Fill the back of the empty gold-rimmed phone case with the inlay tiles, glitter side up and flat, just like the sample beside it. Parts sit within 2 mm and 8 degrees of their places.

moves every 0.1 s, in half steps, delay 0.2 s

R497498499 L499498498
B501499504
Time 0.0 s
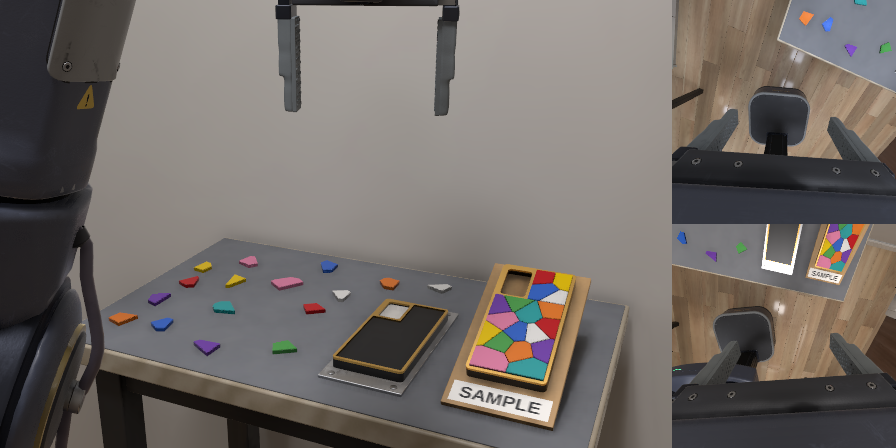C520 R506530410500600500599500486110e480466336 L418549435500600500599500485110e362470385

B504497515
L497500499 B508495530
B513493544
B516491555
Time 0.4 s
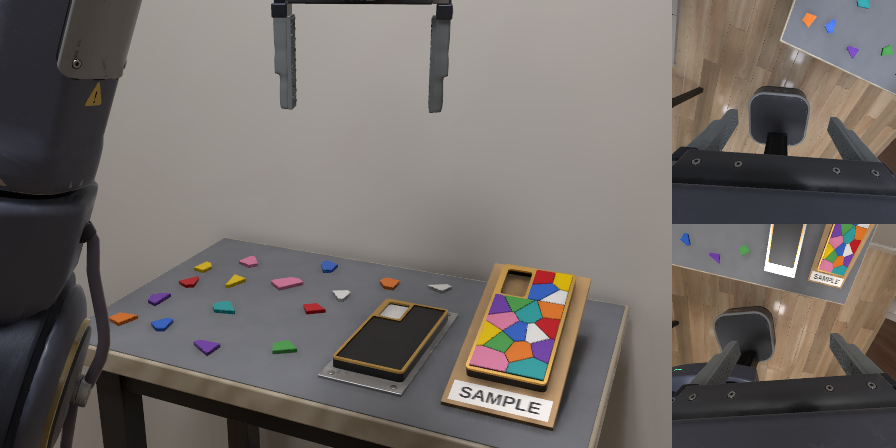C520 R503530416500600500599500490110e481466341 L415549437500600500599500490110e361470384

R499498498 B518489565
B520488573
B522488576
B522489574
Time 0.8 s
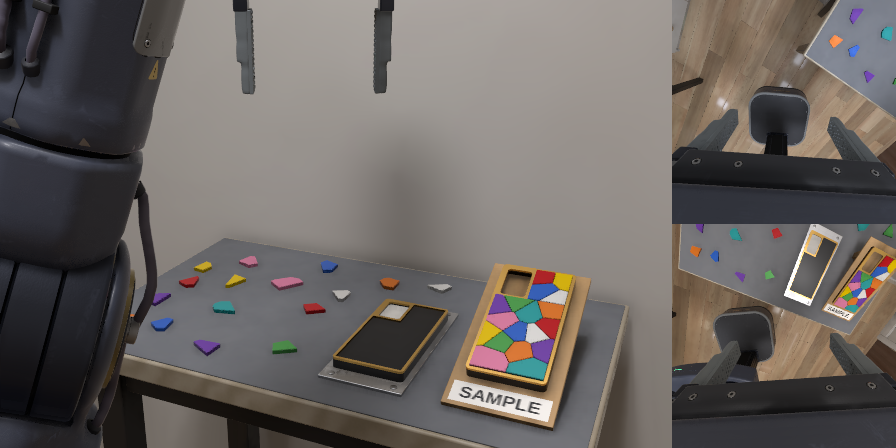C520 R490530441500600500600500508110e482466363 L399549445500600500600500508110e356470383

B520489569
B517490563
B515491555
B511493540
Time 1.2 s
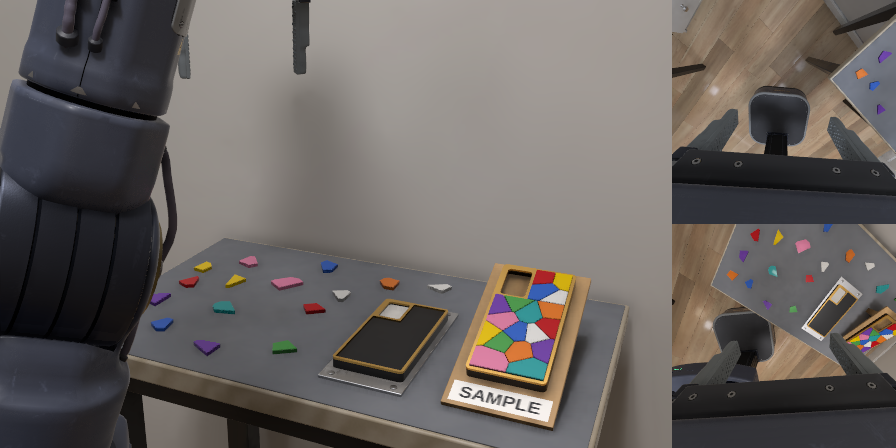C520 R470530465500600500596500529110e478466387 L380549451500600500596500528110e350470381

B507496526
B503498512
hold
hold
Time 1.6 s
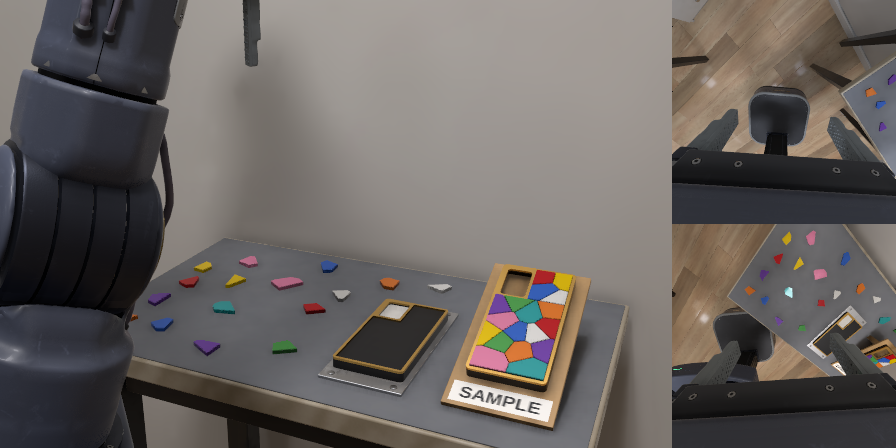C520 R460530473500600500593500537110e475466396 L372549452500600500593500536110e348470379

hold
hold
hold
hold
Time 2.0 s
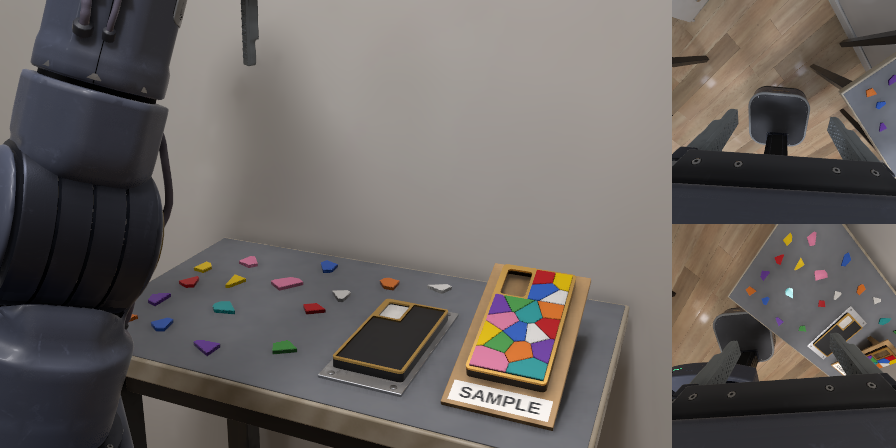C520 R461530473500600500593500537110e475466396 L372549452500600500593500536110e349470379

R499512498500496500460
R499532503500490500460
R497558515500472500460
R494576531500450500500
R488588545500426500500
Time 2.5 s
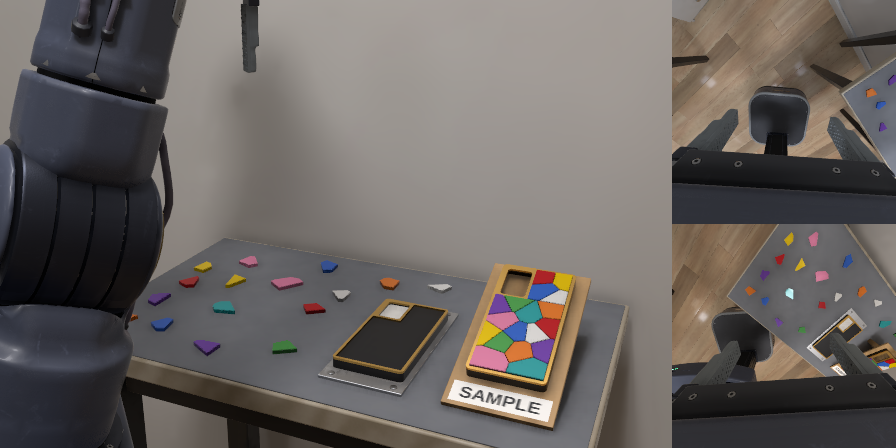C520 R461535474500600500591500542110e474466398 L372549451500600500593500536110e349470380

R486592555503412501460
R485594558503404501460
R486594559503400501460
R486590559502402499460
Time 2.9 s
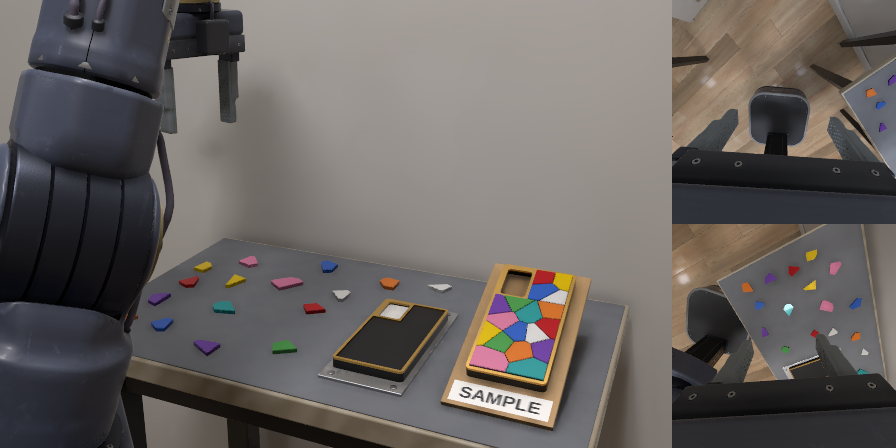C520 R458554484500600499555501583070e468470414 L372549452500600500593500536110e349470379

R486592559502400499460
R486592559503400501500
R484592560503402501474
R483598559503402501500
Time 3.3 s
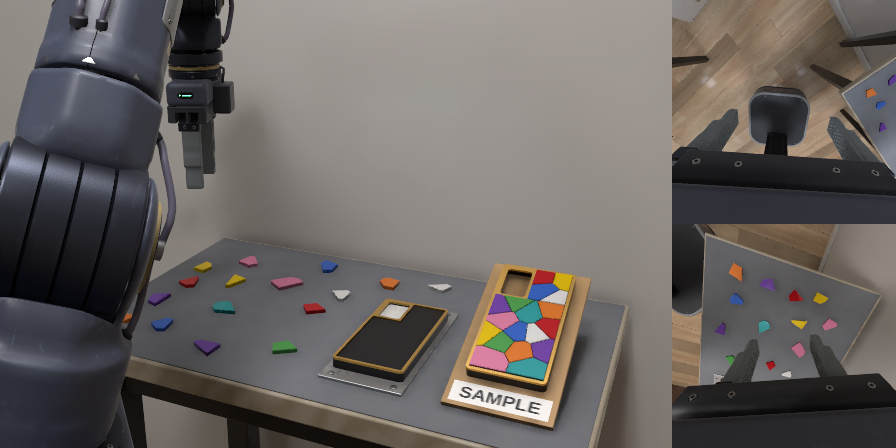C520 R456574497500600499487501599047e465479431 L372549452500600500593500536110e349470379

R483598554503408501500
R487592543502426499500
R490578532502446499500
R494552519503470501500
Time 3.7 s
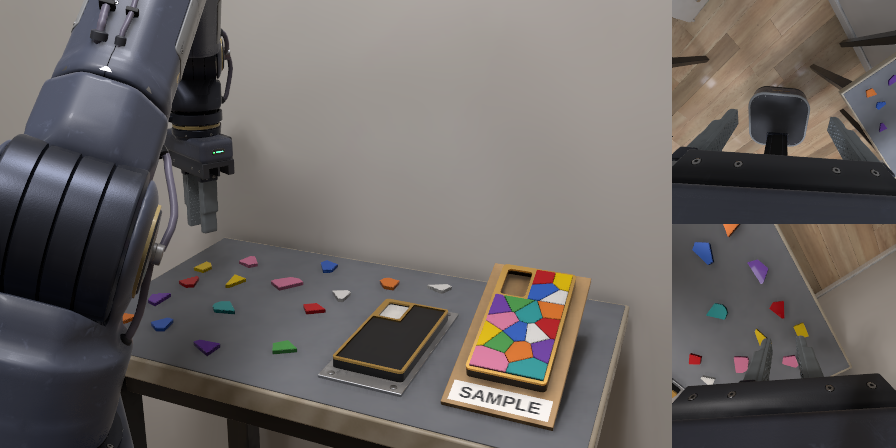C520 R453595509500600499427500569029e466495446 L372549452500600500593500536110e348470379

R498534510501486502500
R500514504
hold
R499496498502500499500
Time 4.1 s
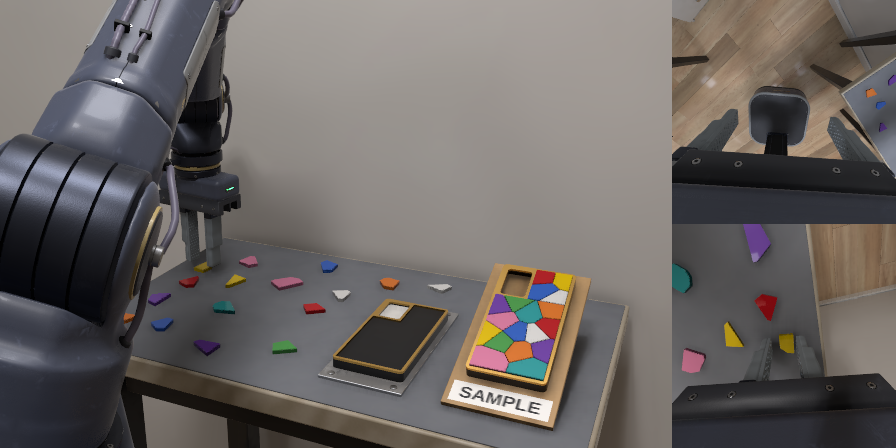C520 R452606513500600499415500553029e466502451 L372549452500600500593500536110e349470379

hold
hold
hold
hold
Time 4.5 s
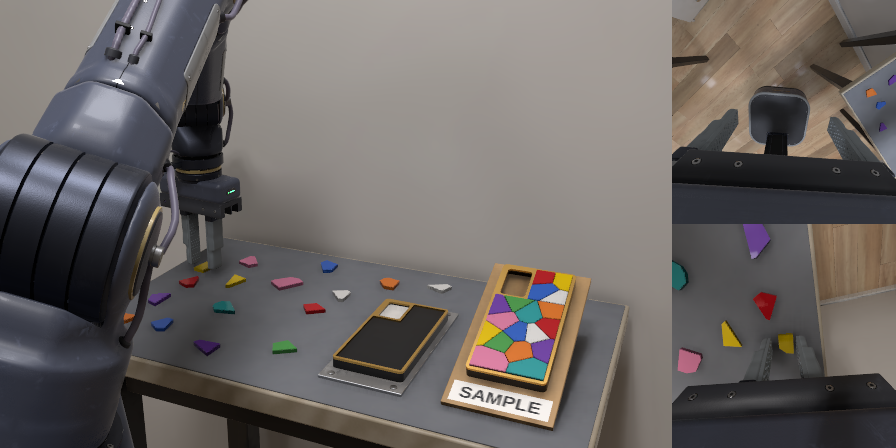C520 R452606513500600500415500553029e466502451 L372549452500600500593500536110e349470379

hold
R498496496
R497496495
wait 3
R498502501500502500500
R497504504500504500500
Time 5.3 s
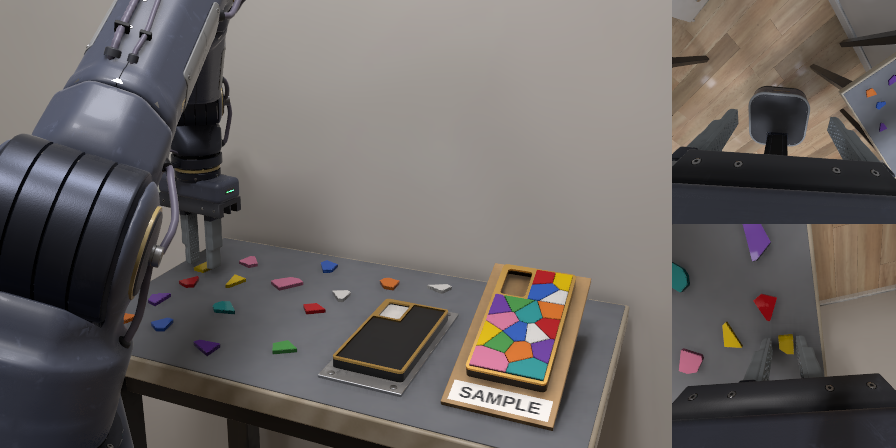C520 R452606512500600500415500553029e466501450 L372549452500600500593500536110e349470379

R499506503
R500506500
hold
hold
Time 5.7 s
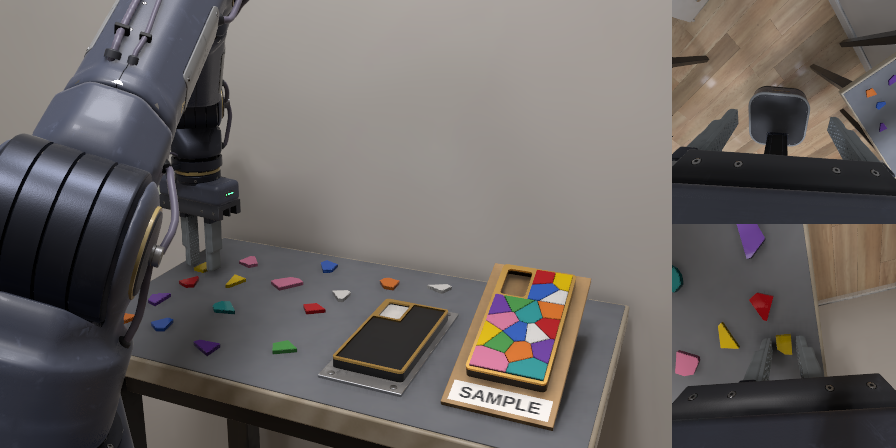C520 R452607513500600500416500555029e465503451 L372549452500600500593500536110e349470379

R499498498500500500483
hold
hold
hold
hold
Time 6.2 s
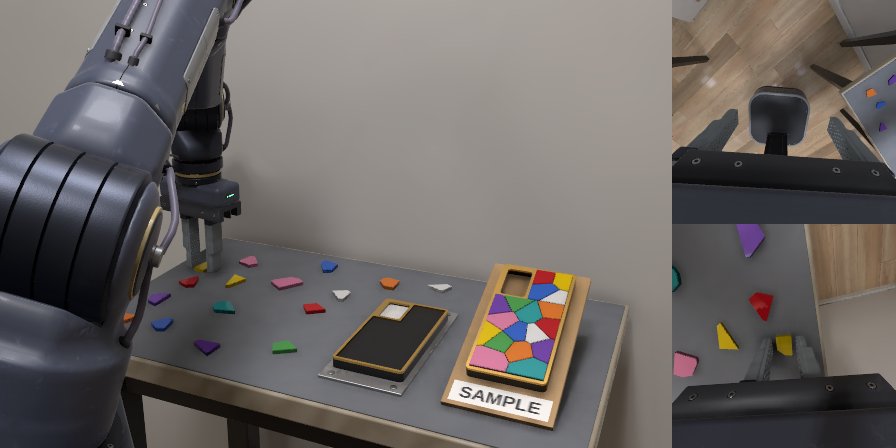C520 R452608513500600499416500555018e466503452 L372549452500600500593500536110e349470379

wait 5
R504486495500506500500
R512472489500514500500
R533462478502536499500
R554460465502558499500
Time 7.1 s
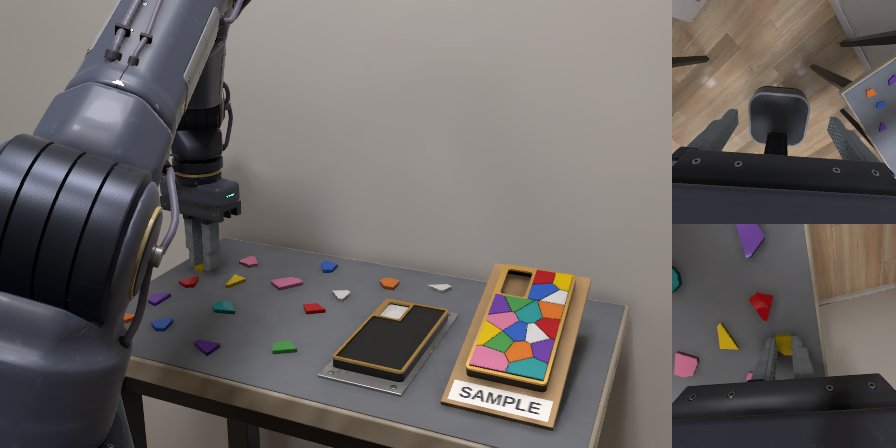C520 R452606513500600499418500557017e466501450 L372549452500600500593500536110e349470379

R570464456500576500500
R580468451498588501500
R582476450498592501500e512464467
R584480449500594500500
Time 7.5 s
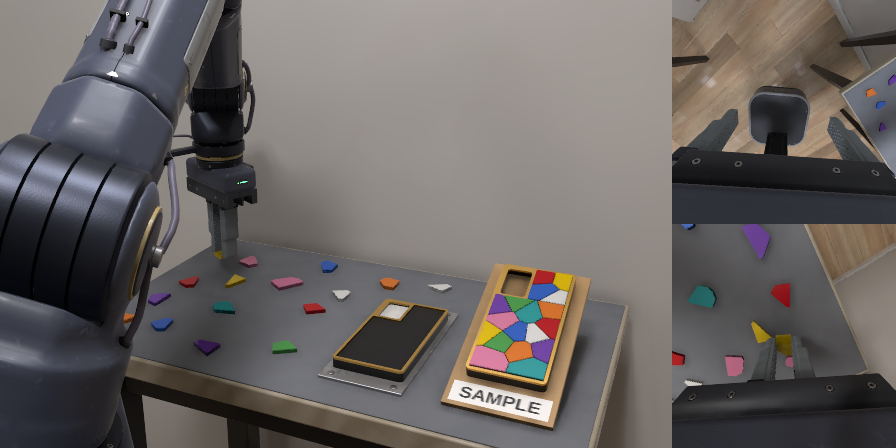C520 R464599506500600500451500587017e470492442 L372549451500600500593500536110e349470379

R582484450499592498500
R584488449499592498500
R584492449500594500500
R582496450500594500500
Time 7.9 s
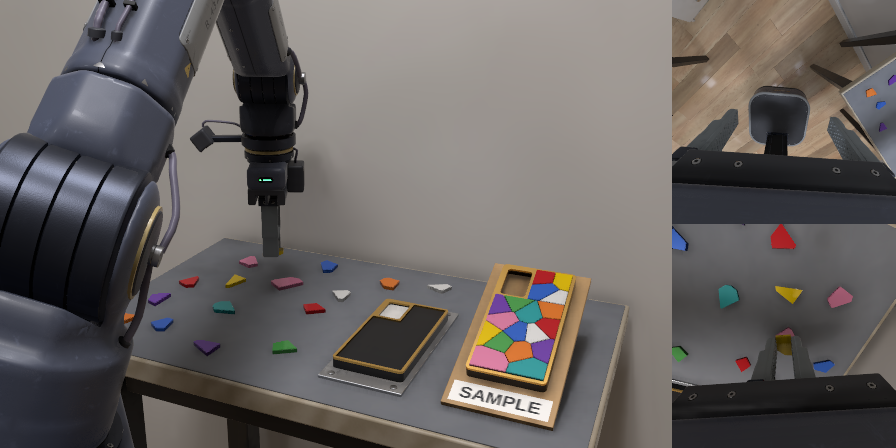C520 R482595495500600500518500598017e473485436 L372549452500600500593500536110e349470379

R583498447500594500500
R585500446500594500500
R583502447500592500500
R581502448499592498500
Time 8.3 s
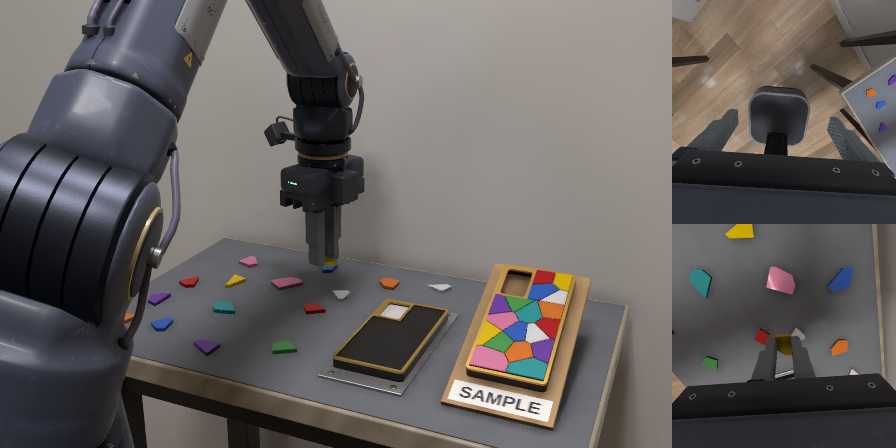C520 R500595485500600500576500565017e477483432 L372549452500600500593500536110e348470379

R583506447499594498500
R581510448500592500500
R573516455500582500500
R561518461500568500500e515522515
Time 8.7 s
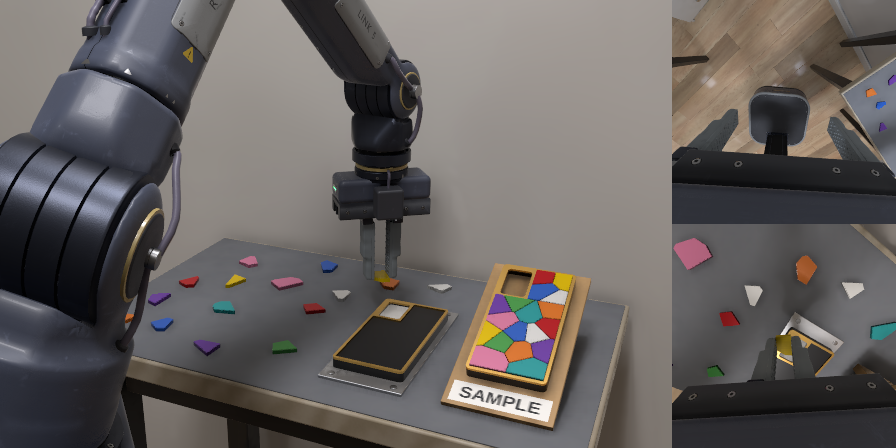C520 R517596475500600500600500503017e480485431 L372549452500600500593500536110e348470379

R539520475502544499500e508520516
R521518484502524499500
R509510491500510500500
R502502495500504500500
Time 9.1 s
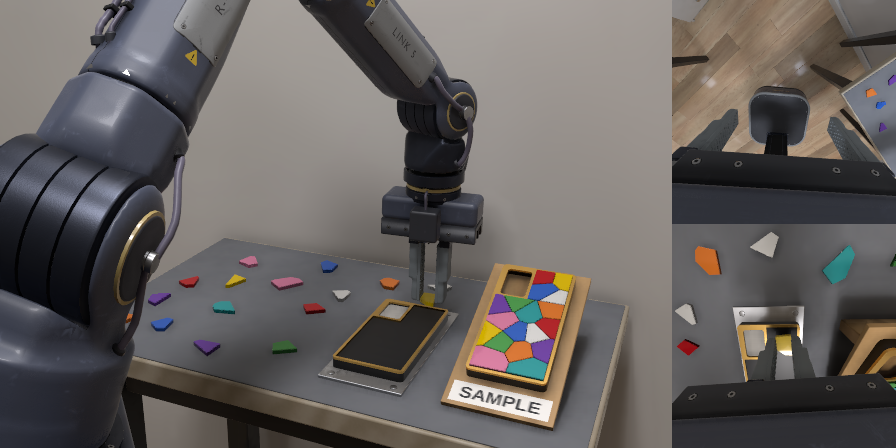C520 R528601468500600501592500461017e483488434 L372549452500600500593500536110e348470379

hold
hold
hold
R501500502
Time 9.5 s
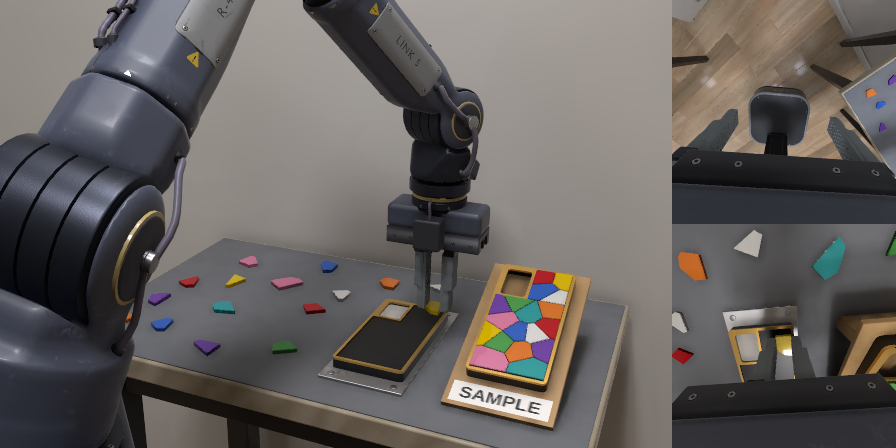C520 R529602467500600500591500458017e483489434 L372549452500600500593500536110e348470379

R502502504
R499506503
R497510499
R499510498
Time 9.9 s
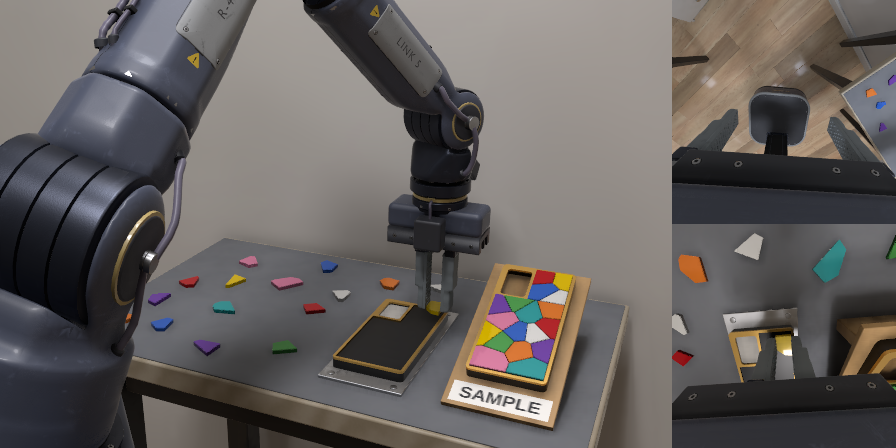C520 R529602468500600500591500458017e483490435 L372549452500600500593500536110e348470379

hold
R502500499
R504498498
hold
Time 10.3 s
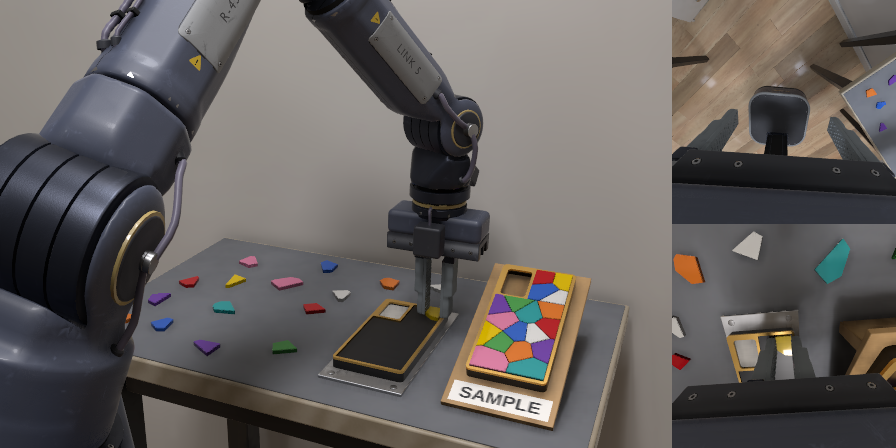C520 R529604468500600500591500458017e484491436 L372549452500600500593500536110e348470379

R502498499
hold
hold
hold
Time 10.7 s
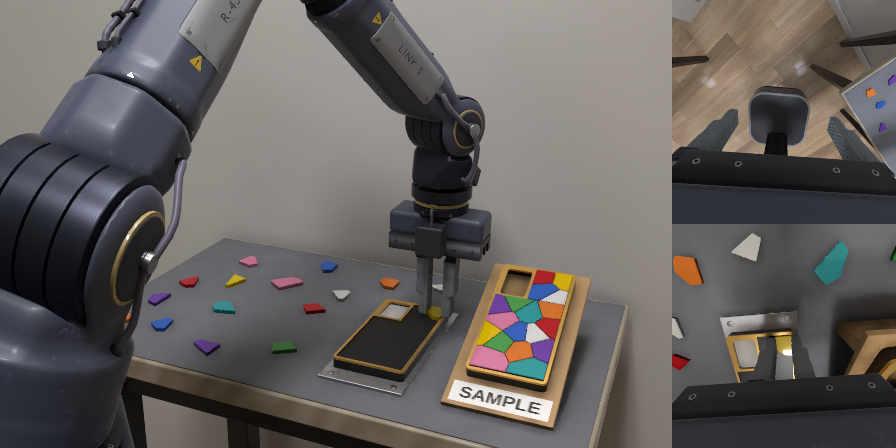C520 R530604468500600500591500458017e484491436 L372549452500600500593500536110e348470379

R499498498500500500514
R499498498500500500507
hold
hold
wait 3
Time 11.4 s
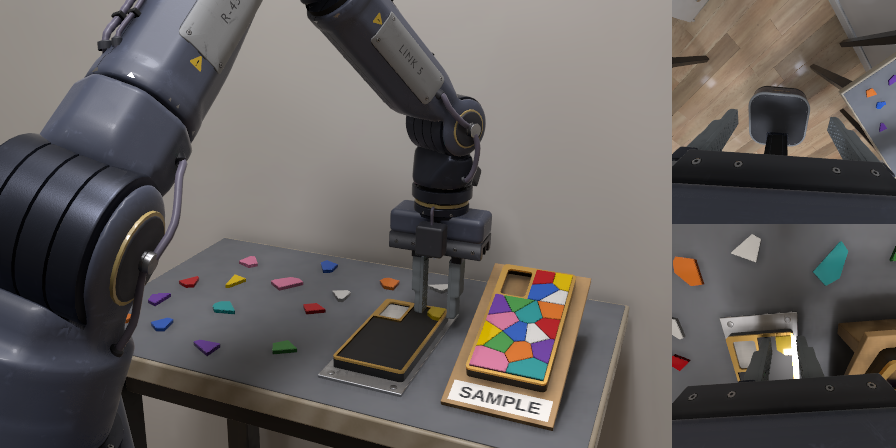C520 R530604468500600500591500458024e484491436 L372549452500600500593500536110e348470379

hold
R499490498
R496480497500498500510
R479474502502484499500
R452474507500466500500
R421480517500442500500
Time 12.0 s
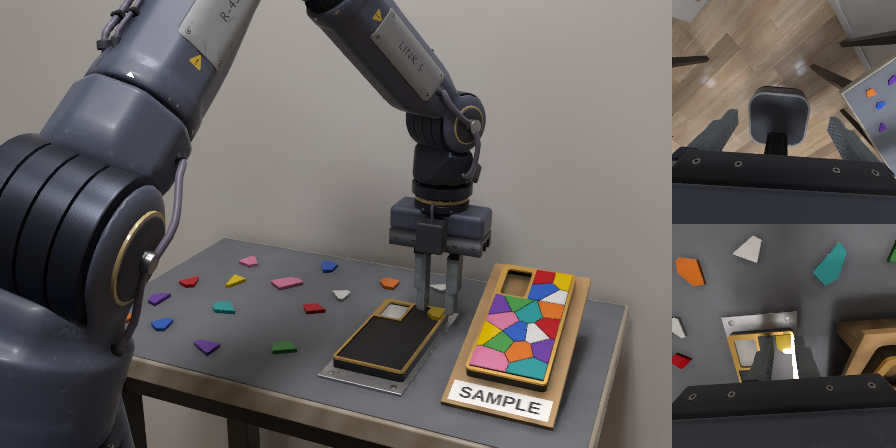C520 R530602468500600500592500460024e483489434 L372549452500600500593500536110e348470379

R396490526500424500500
R386500528500418500500
R384508529500416500500
R406516523500428500500
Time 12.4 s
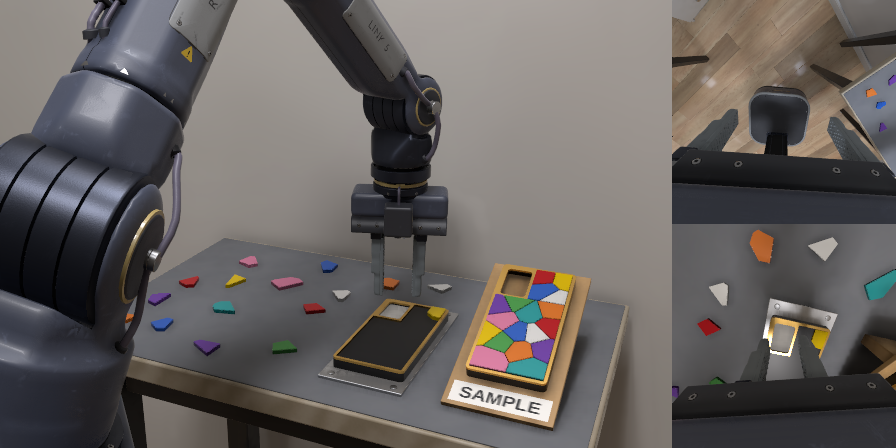C520 R512599473500600500600500504034e477483431 L372549452500600500593500536110e348470379

R425524517500442500500
R456526507500466500500
R478524501500484500500
hold
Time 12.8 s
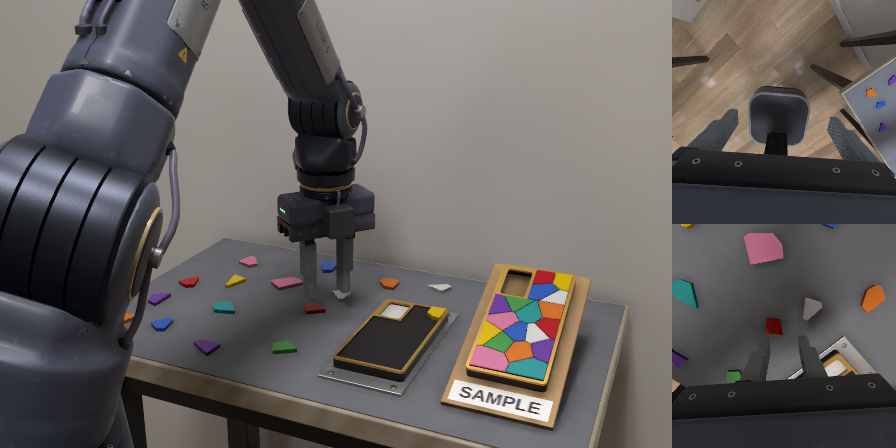C520 R493603478500600500587500550034e473484433 L372549452500600500593500536110e349470379

R496504497
R499498498
hold
hold
R499502498
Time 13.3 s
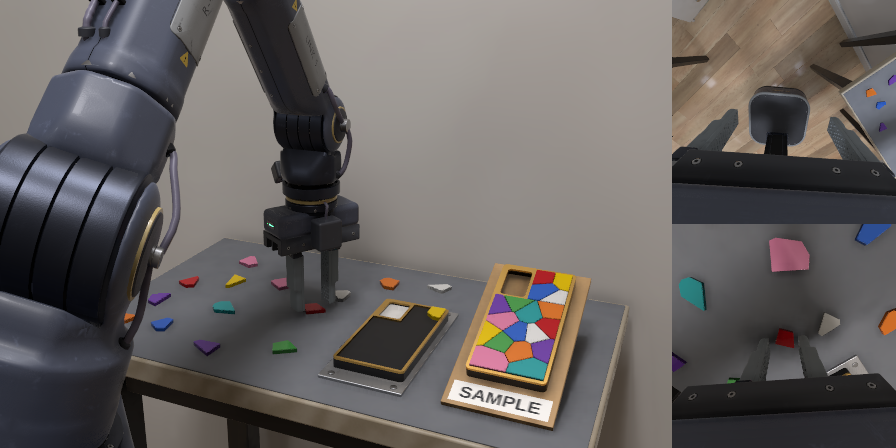C520 R492606478500600500585500553034e473485434 L372549452500600500593500536110e348470379

R499506498
R499506498
R499504498
R499502498
hold
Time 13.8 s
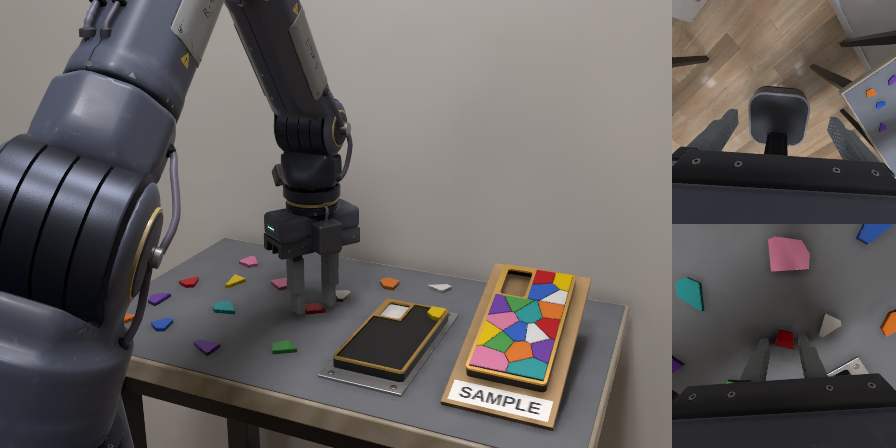C520 R492607478500600500585500553034e474486435 L372549452500600500593500536110e348470379

hold
R499498498500500500483
hold
hold
hold
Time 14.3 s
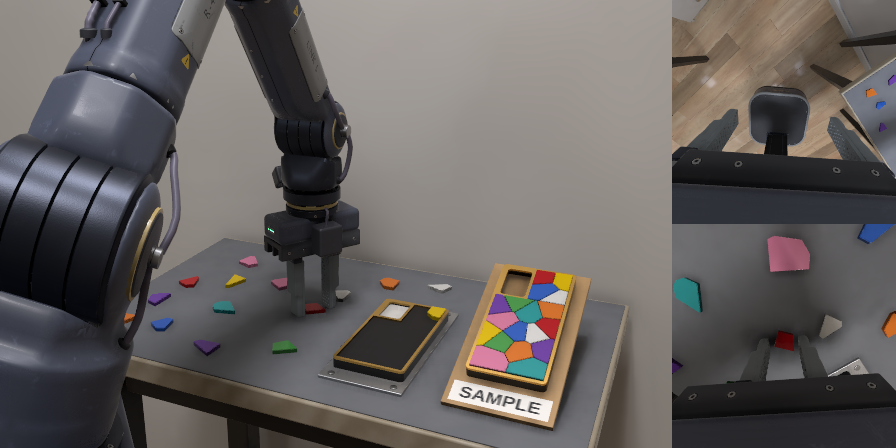C520 R492608478500600500585500553033e474486436 L372549452500600500593500536110e348470379

hold
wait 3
R504484495502508499500
R511472494502520499500
R523466492500544500500
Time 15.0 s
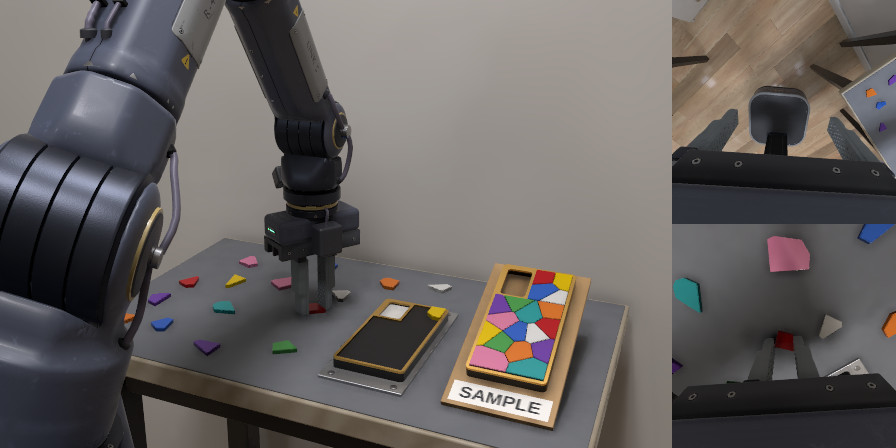C520 R492607478500600500585500553023e473485435 L372549452500600500593500536110e348470379

R534470491500568500500
R544476488500588500500
R547482486501598502500
R549486485501602502500e488506511
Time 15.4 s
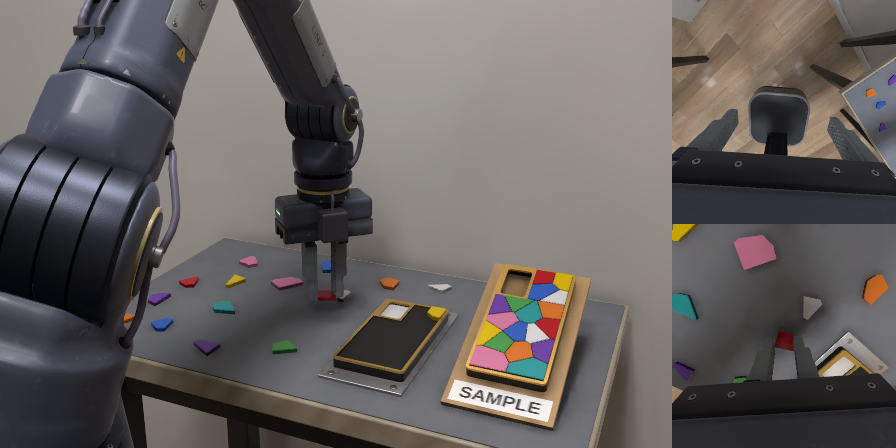C520 R498601477500600500598500517023e472483433 L372549452500600500593500536110e349470379

R549488485500604500500e486510516
R550490487500604500500
R553494485500606500500
R553500485500602500500
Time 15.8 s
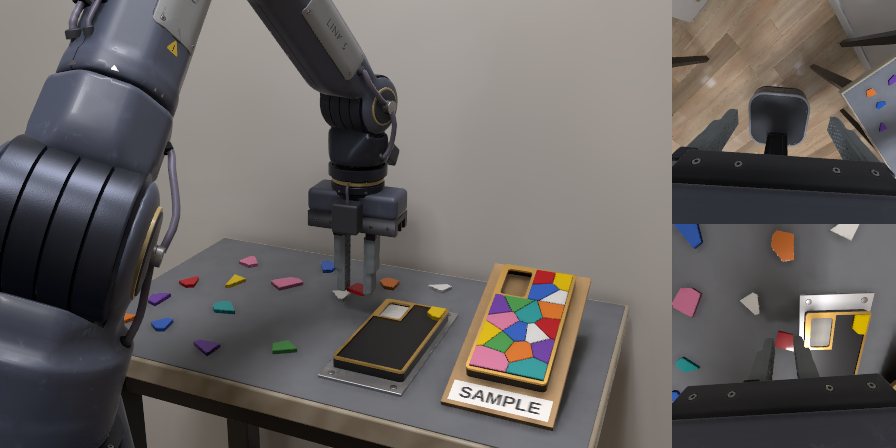C520 R508599474500600500584500445023e471484435 L372549452500600500593500536110e348470379

R552504486500602500500
R546506489500592500500
R537510489500574500500
R526512493502552499500
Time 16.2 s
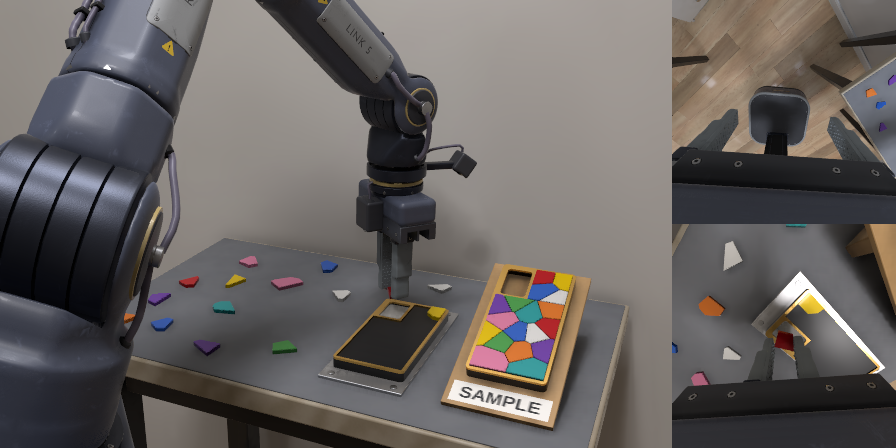C520 R520599472500600500524500403023e471489440 L372549452500600500593500536110e348470379

R515514494502530499500
R505508497500514500500
hold
hold
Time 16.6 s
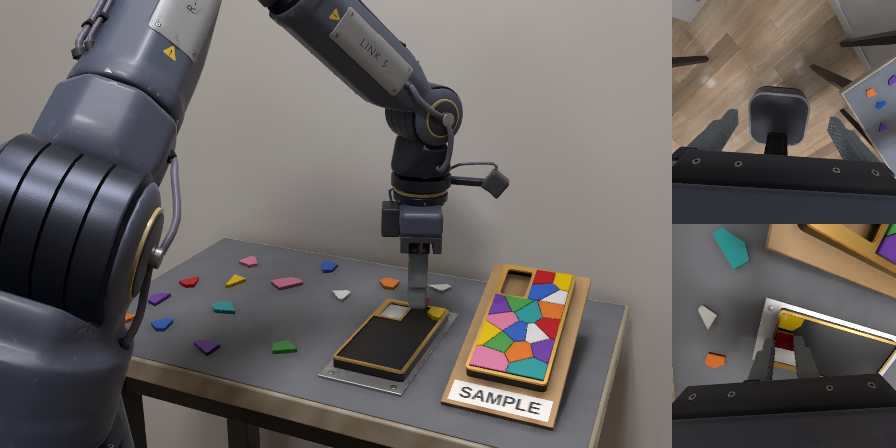C520 R525602471500600501491501400023e472493443 L372549452500600500593500536110e348470379

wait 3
R498500496
R498504496
R498506496
R497504499
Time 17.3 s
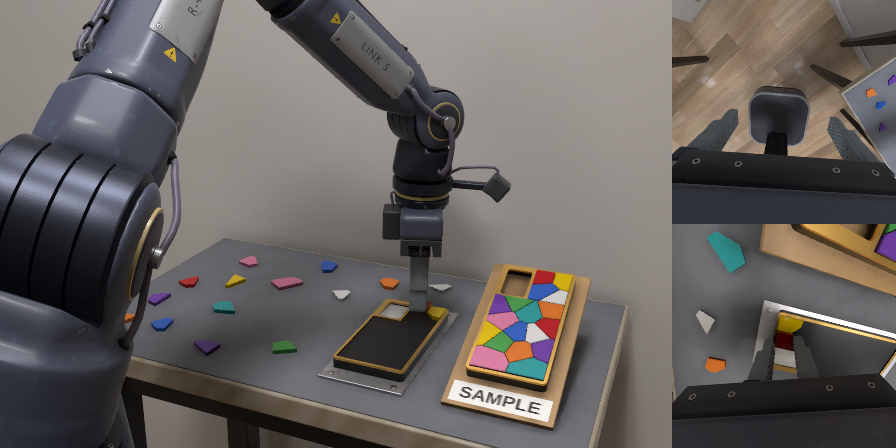C520 R524603470500600500490500400023e472493443 L372549452500600500593500536110e348470379

R497502499
hold
R500498500
hold
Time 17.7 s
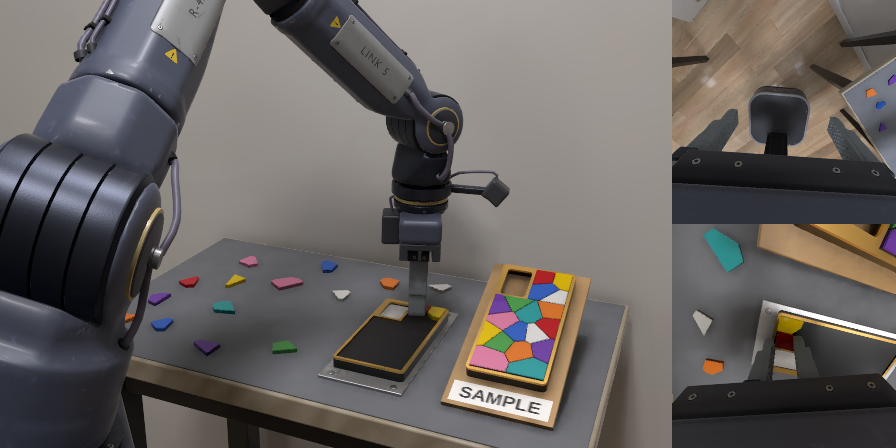C520 R524604471500600500490500400023e472493443 L372549452500600500593500536110e348470379

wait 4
R499498498500500500514
R499498498500500500507
hold
hold
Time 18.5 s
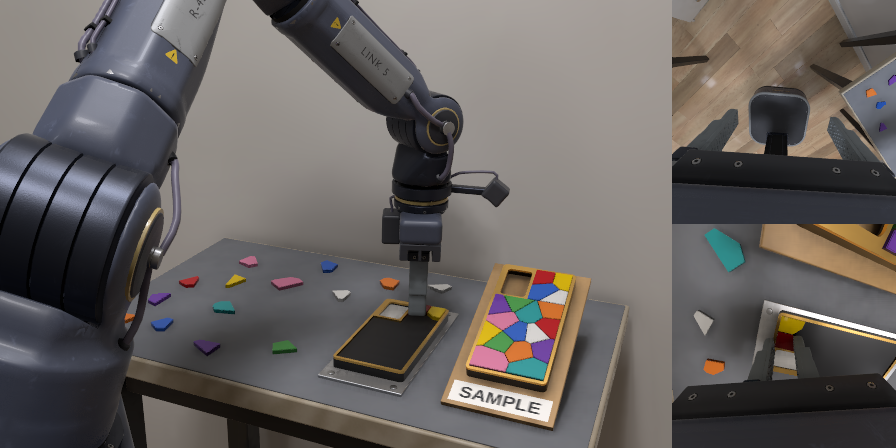C520 R524604471500600500490500400023e472494443 L372549452500600500593500536110e348470379

hold
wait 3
R499488498
R498478501502500499517
R488472515502498499500
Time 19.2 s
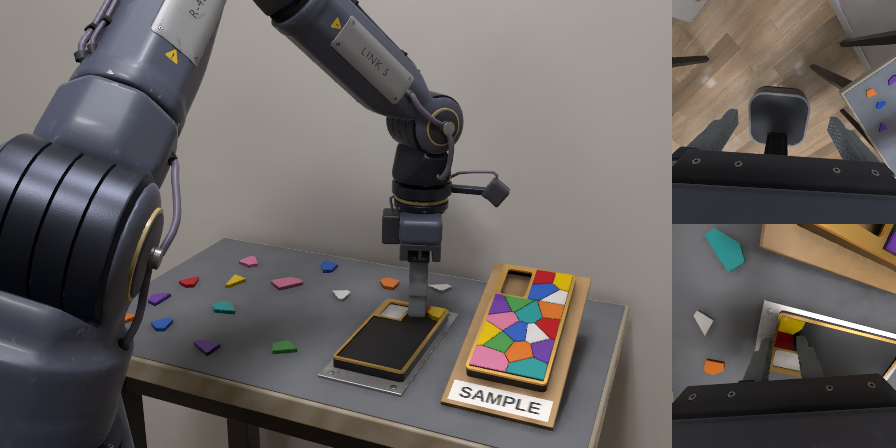C520 R524603471500600500490500400030e472493443 L372549452500600500593500536110e348470379

R474472536500496500500
R457478564500492500500e462510518
R445486584500490500500
R438494596500488500500
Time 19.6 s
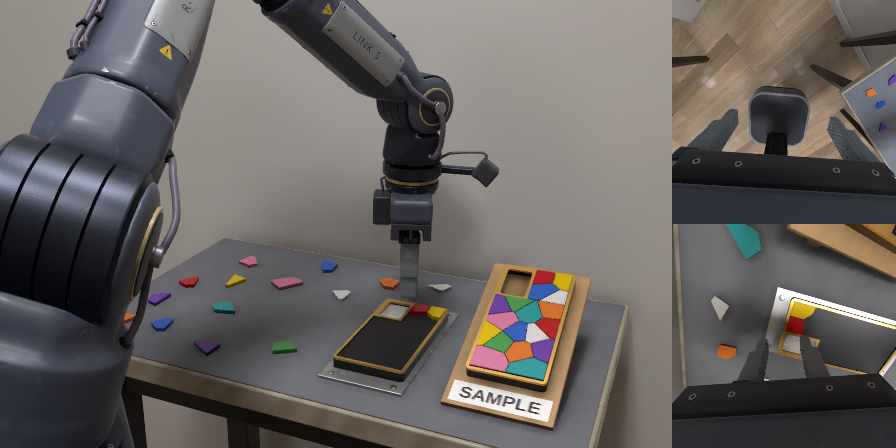C520 R520598479500600501493501400047e468492444 L372549451500600500593500536110e348470379

R438500596500488500500
R437508594500488500500
R437514594500488500500
R446520583502490499500
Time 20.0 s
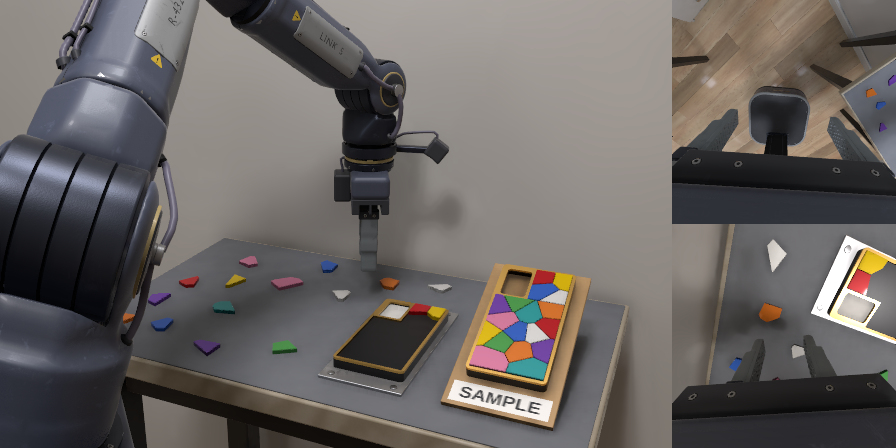C520 R507598499500600500502500400047e460500450 L372549452500600500593500536110e348470379

R459524564502492499500
R475524538
R486522516
R495510503
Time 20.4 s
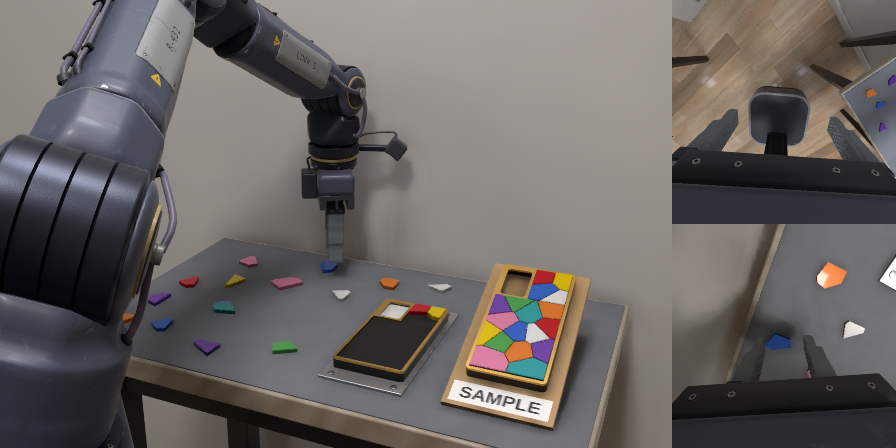C520 R498604514501600500508500400047e458510456 L372549452500600500593500536110e348470379

R497502499
hold
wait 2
R500502496
R498506496
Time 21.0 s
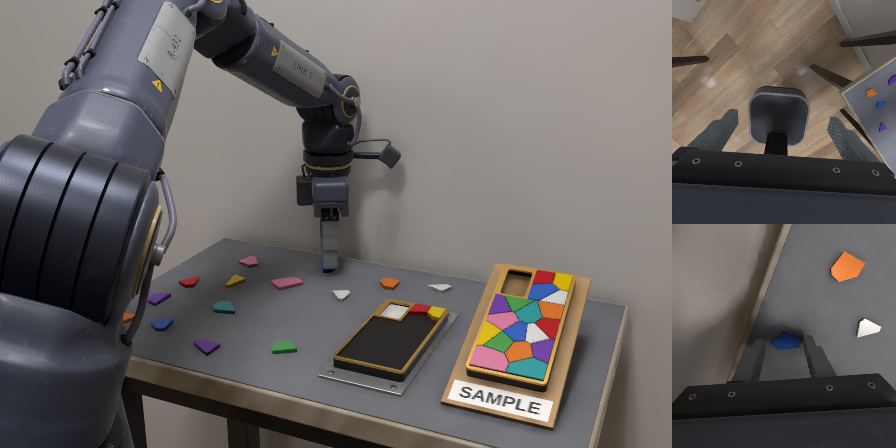C520 R497605515500600500508500400047e457511457 L372549452500600500593500536110e348470379

R498508496
R498506496
R498504496
R499500498
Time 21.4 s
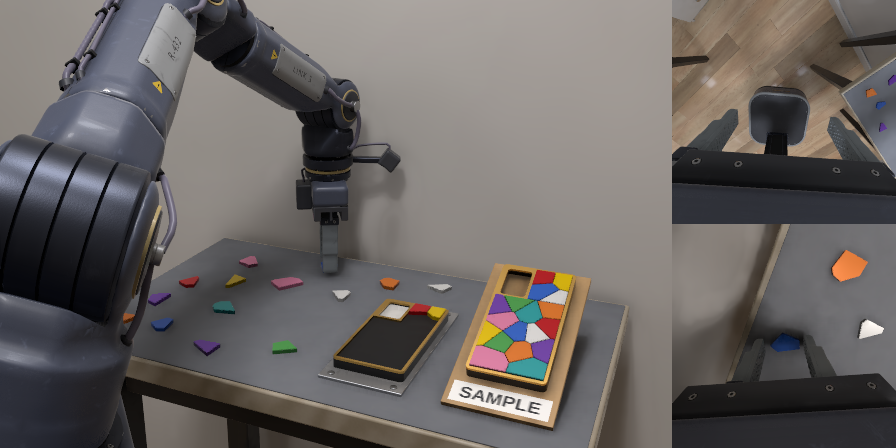C520 R497607514500600500508500400047e458512457 L372549452500600500593500536110e348470379

hold
R499498498500498500483
hold
R498496496500500500500
hold
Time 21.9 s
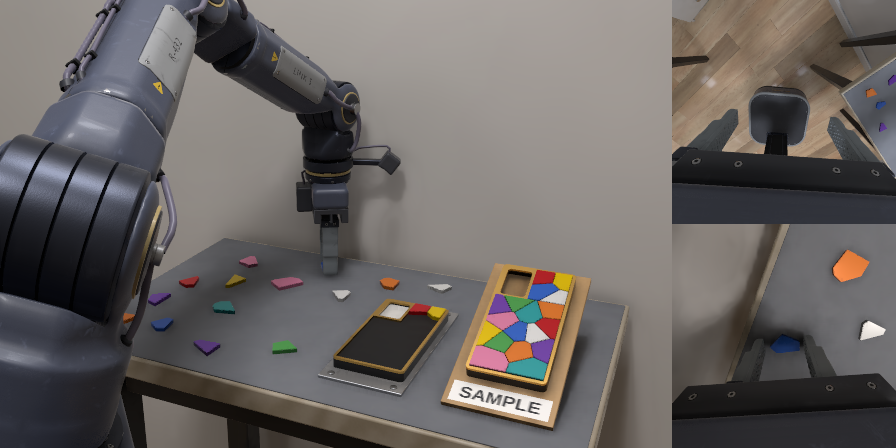C520 R497608514500600500509500400047e458512457 L372549452500600500593500536110e348470379

hold
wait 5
R502486495500496500500
R506474486500488500500
R516462467502466499500
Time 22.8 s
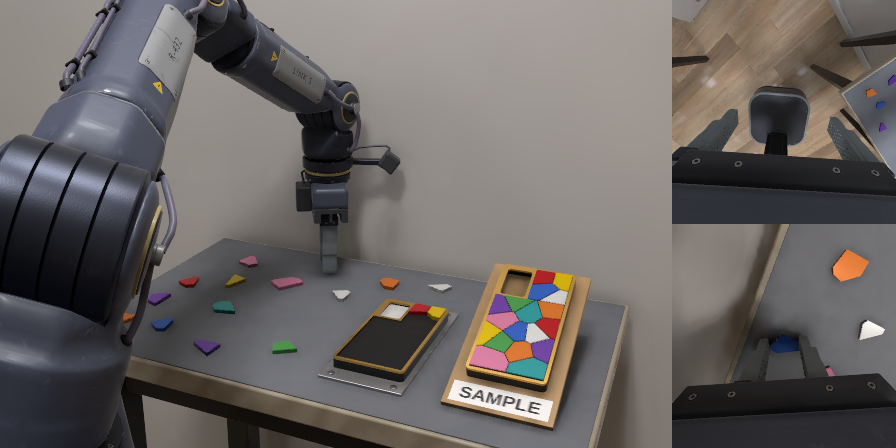C520 R497607514500600500509500400036e458511457 L372549452500600500593500536110e348470379

R527458448501444497500e509446470
R535464429501426497500e519438463
R538474419500414496500
R540482413498410496500
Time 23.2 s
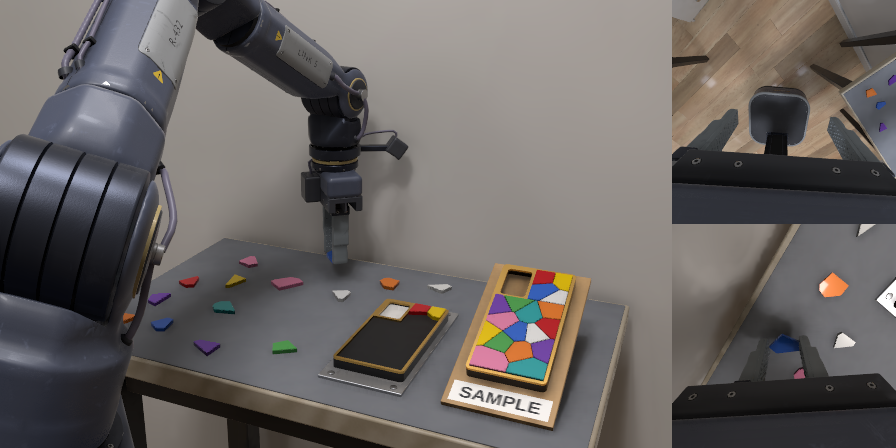C520 R501600506501600501538501407036e460500451 L372549451500600500593500536110e348470379

R542488412497408495500
R544492416497408495500
R545494413497406495500
R546498415497408495500
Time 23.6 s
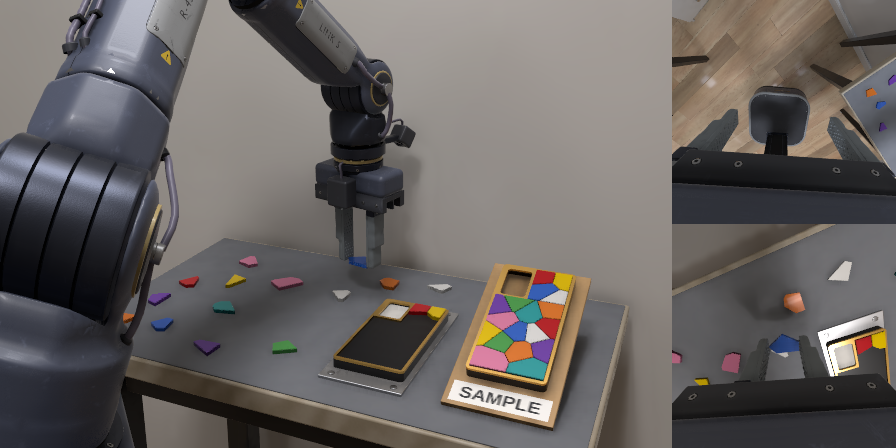C520 R510597489503600502586498449036e470488440 L372549452500600500593500536110e348469379

R545504418497410495500
R539510428497420495500
R531512443497434495500
R521516462498456496500
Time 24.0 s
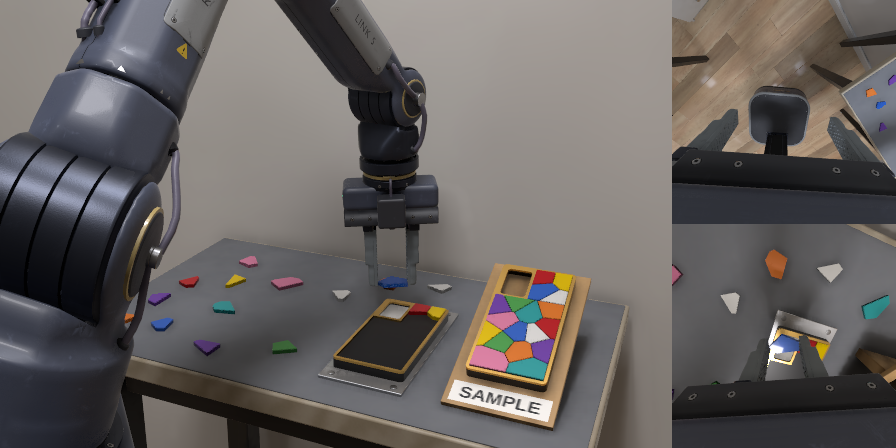C520 R519598472505600503599494512036e480483429 L372549451500600500593500536110e348470380

R511516478499476498500
R502510487499490498500
hold
R499498498500500500500
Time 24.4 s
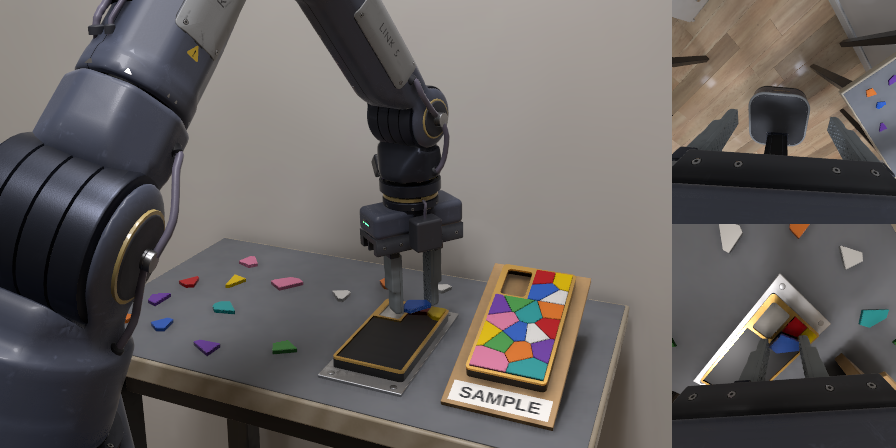C520 R523601465506600503591493540036e484483427 L372549452500600500593500536110e348470380

hold
hold
hold
hold
